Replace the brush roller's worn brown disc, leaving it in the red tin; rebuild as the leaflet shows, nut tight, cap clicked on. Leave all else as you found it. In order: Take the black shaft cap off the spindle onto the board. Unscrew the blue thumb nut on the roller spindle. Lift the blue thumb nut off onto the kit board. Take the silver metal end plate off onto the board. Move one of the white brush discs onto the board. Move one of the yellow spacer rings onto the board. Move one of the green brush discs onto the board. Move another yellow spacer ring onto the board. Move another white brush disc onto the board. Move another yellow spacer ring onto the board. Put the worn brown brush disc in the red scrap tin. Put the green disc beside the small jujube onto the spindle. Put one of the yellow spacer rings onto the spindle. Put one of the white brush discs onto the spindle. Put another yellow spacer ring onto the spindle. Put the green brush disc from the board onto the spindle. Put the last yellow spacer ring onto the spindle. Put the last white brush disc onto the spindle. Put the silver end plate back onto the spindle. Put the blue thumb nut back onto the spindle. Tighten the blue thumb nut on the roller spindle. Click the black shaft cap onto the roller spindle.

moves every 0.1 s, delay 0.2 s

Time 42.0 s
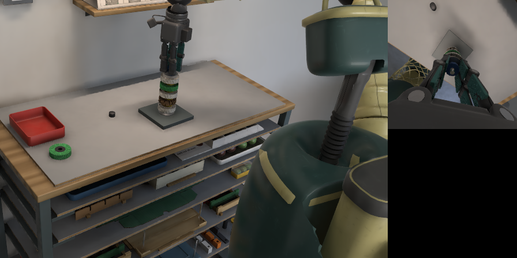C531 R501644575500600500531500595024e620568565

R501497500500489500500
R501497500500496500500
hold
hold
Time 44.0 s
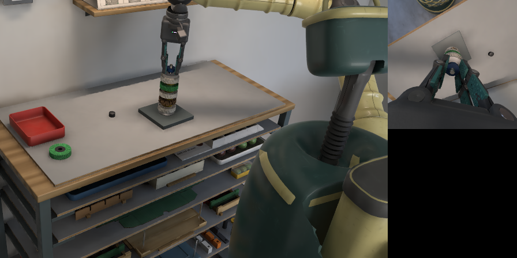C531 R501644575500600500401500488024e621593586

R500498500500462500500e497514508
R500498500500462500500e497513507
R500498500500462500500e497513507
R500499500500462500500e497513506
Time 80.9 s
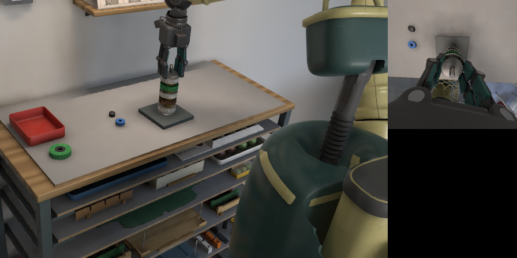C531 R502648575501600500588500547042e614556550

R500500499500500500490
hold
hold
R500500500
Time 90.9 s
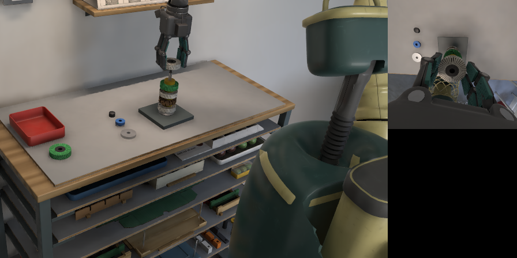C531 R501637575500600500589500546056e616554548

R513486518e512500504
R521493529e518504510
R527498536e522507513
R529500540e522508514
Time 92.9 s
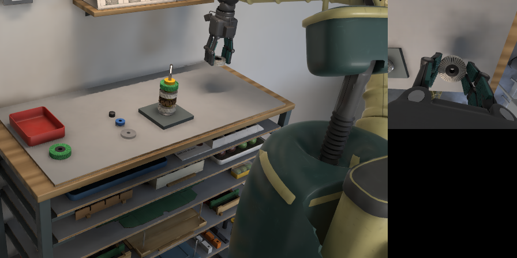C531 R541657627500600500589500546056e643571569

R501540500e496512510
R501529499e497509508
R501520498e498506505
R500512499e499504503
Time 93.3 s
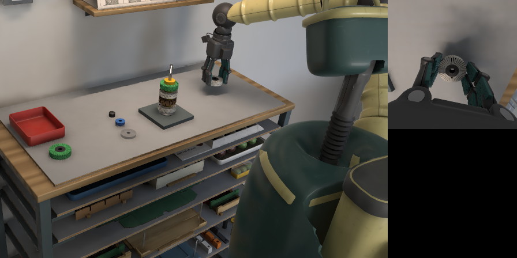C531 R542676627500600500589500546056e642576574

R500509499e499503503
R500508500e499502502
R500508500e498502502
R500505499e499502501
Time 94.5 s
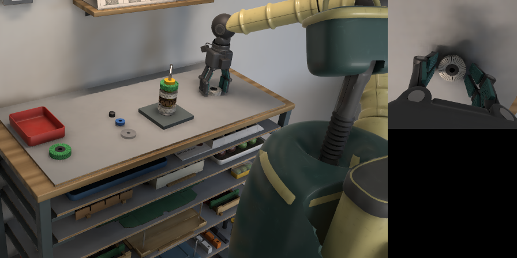C531 R542683627500600500589500547074e641579576

hold
R499494499
R499488499
R500480499
R500473499500500500478e504492494
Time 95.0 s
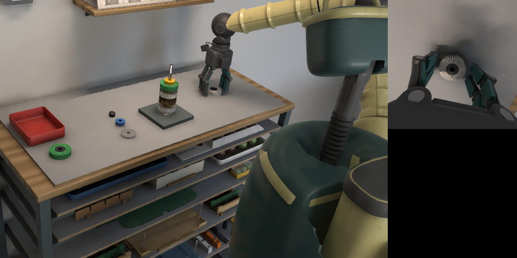C531 R542682627500600500589500547074e641578576

R499466500e505491492
R499462500e504490491
R499458499e504489490
R499454499e503487489
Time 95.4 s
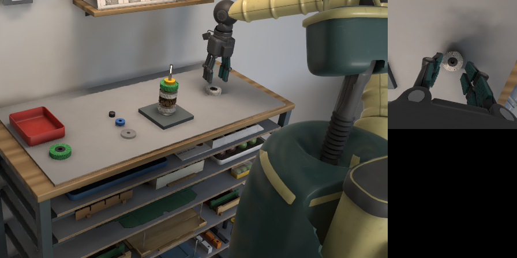C531 R542669627500600500589500546051e642575573

R500453499e502488488
R499453498e501489488
R496457496e498489489
R493463492e495489490
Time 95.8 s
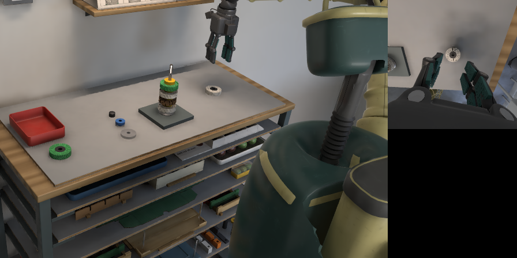C531 R541650626500600500589500546052e644570568

R488473484e492489490
R483480478e490490489
R479488471e488490489
R476495465e486490489
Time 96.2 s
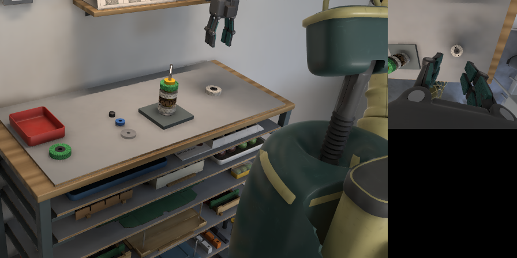C531 R537635621500600500589500547052e643565563

R474498462e484490488
R473499461e483490488
R472500460500500500500e481490488
R471501459e480491488
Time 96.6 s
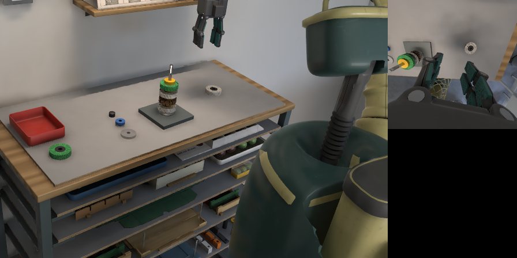C531 R527633607500600500589500547052e636560558

R472500460e479492487
R472499462e479493487
R473498462e479493487
R474500464e480494487
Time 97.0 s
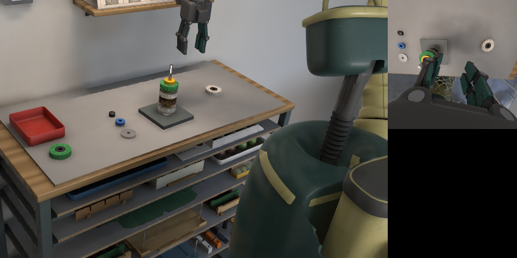C531 R514633590500600500589499546052e627556553

R479506471e482497491
R485513480e486500496
R492522490e491503502
R497527496e494505506
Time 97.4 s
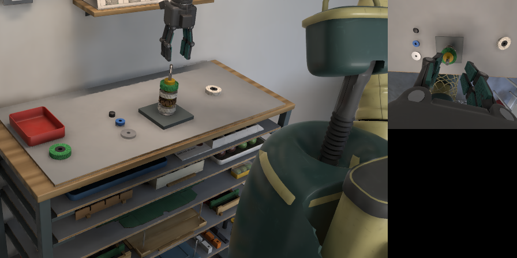C531 R502635576500600500589499546052e617554547

R499527499e495505507
R500523500e496505506
R500519500
R500517500
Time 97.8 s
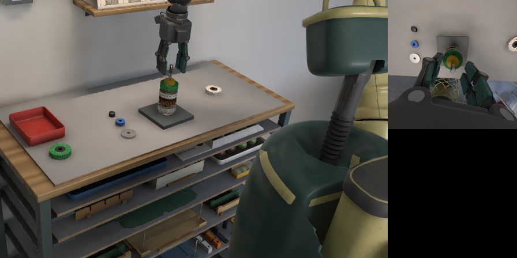C531 R501647575500600500589500546052e614556550

R500514500
R499512501
R500507501
hold
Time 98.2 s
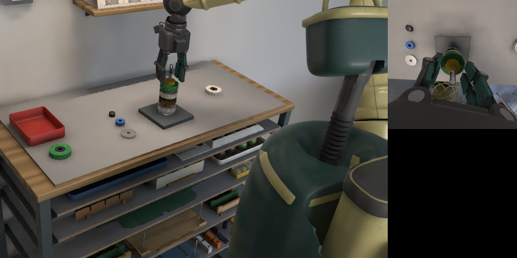C531 R501652575500600500589500546052e613557551

hold
hold
R499500499500500500474
hold
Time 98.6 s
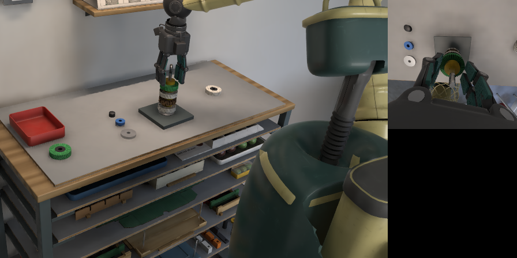C531 R502654575500600500589500546052e613557551

hold
R500500500
hold
R500500500500500500494
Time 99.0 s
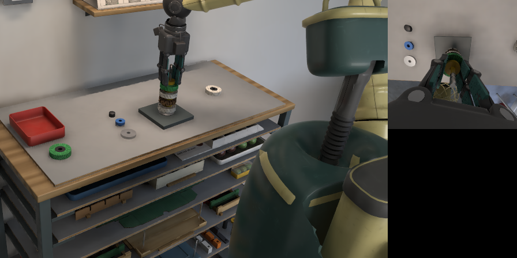C531 R501654575500600500589500546030e613557551

hold
hold
R500494500
R500488500
R500482500e505497498
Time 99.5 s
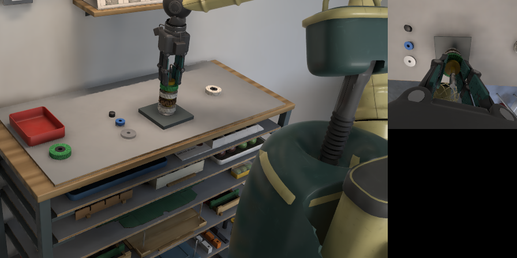C531 R501654575500600500589500546030e613557551

R500479500e505497498
R500477500e504496496
R500477500e504496495
R500477500e503496495
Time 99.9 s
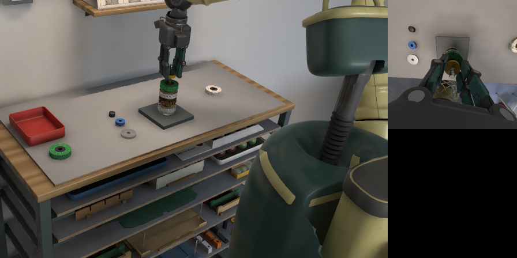C531 R501647575500600500589500546030e614556550

R500477501e503496495
R503478504e505497497
R506480510e507499500
R513486522e511502506
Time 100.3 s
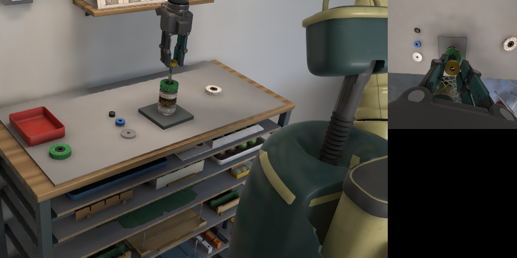C531 R502637575500600500589500546030e616554548

R519494534e515505512
R523499541e517508515
R524501543e517510516
R524502542e516510515
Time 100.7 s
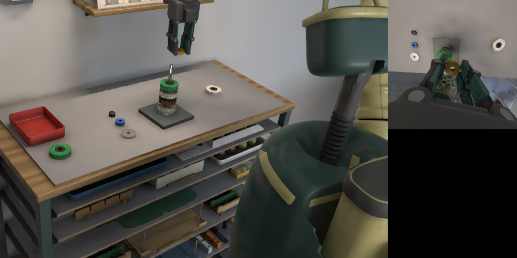C531 R507631584500600500589500547030e621555550

R523503541e514509514
R520509535e512510514
R516517529e509510513
R511528519e505510512
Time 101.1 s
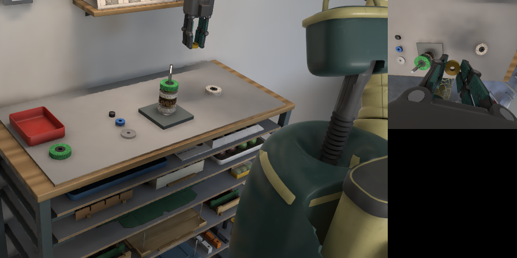C531 R519632604500600500589500546030e630560558

R507536511e503510511
R503543504e499510511
R500547500e496511512
R499549499e494512512
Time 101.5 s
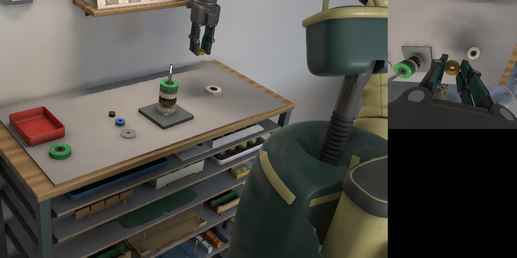C531 R524645612500600500589500546030e631565564

R500550500e494513513
R501547501e494512512
R501541501e494511511
R501531500e495509508
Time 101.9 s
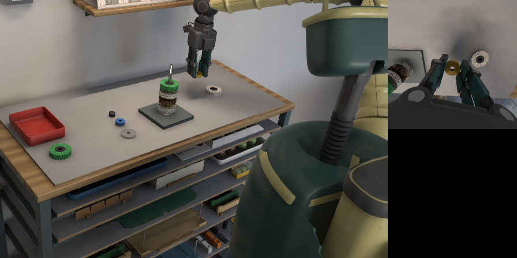C531 R524664612500600500589500546030e629569568

R501523499e496507505
R500514499e497505503
R499509499e498503503
R499507499
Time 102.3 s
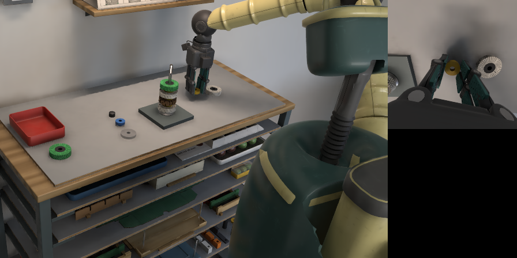C531 R525679612500600500589500546030e627573571

R499507499
R500505500
R500501500
hold
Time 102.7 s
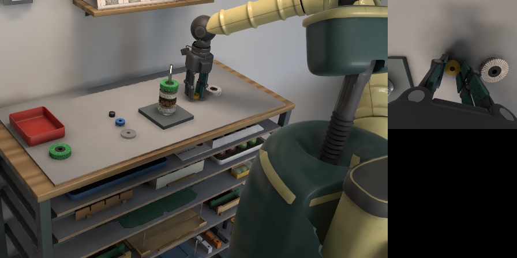C531 R524683612500600500589500546030e626574573

hold
R500500500500500500520
hold
hold
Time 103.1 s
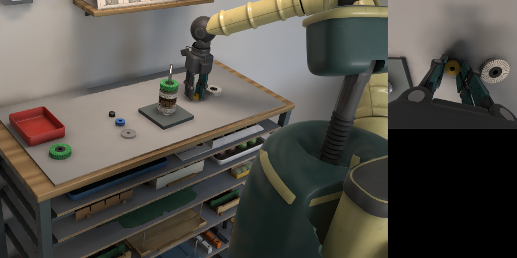C531 R524683612500600500589500546030e626574573

hold
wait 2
R499495500
R499488500
R499479499
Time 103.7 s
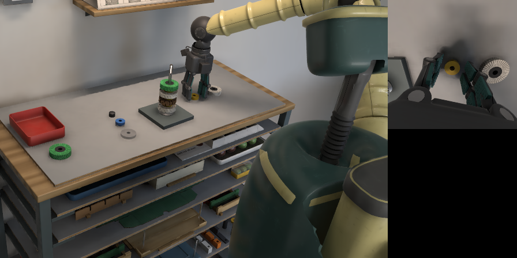C531 R524683612500600500589500546050e626574573

R499472499500500500528e506492493
R499464499e507491492
R499459499e507489490
R500454499e507488489
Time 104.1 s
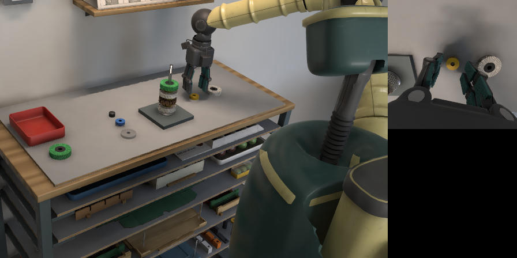C531 R524675612500600500589500546051e627572570

R500451499e506488488
R500452500e505489488
R499454499e503489489
R497459494e500489489
